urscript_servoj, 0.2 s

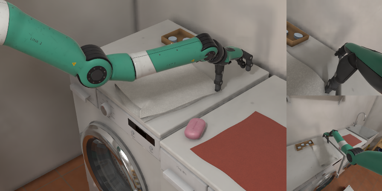R joints 16 40 50 18 -43 -23, 896 -158 39, 22 0 -97, 97 0 22, 119, tips 21 -14 151, 30 130 154, 5 130 155. Camera -152 -1028 962, 48 64 -60, 79 -62 -4
servoj([0.2738, 0.7041, 0.8813, 0.3118, -0.7581, -0.4098])
rq_move(0)
set_thumb([0.021, -0.014, 0.151])
set_index([0.030, 0.130, 0.154])
set_middle([0.005, 0.130, 0.155])

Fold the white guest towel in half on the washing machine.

servoj([0.2658, 0.7108, 0.8676, 0.3079, -0.7439, -0.4030])
set_thumb([0.021, -0.014, 0.152])
set_index([0.030, 0.129, 0.153])
set_middle([0.006, 0.130, 0.155])
